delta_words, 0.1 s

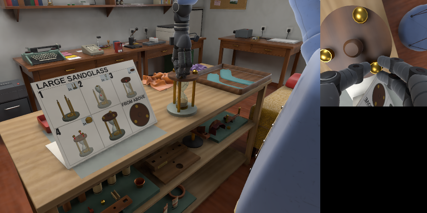R 85 279 913, 0 100 0, 34 0 -94, 10, tips 0 -16 176, 15 16 178, -15 17 178. Base. Camera 493, 0 44 90, 100 1 0

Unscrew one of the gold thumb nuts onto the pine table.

R near 1 ccw 19 close 10t500514494i500490496m500489496 B500500500
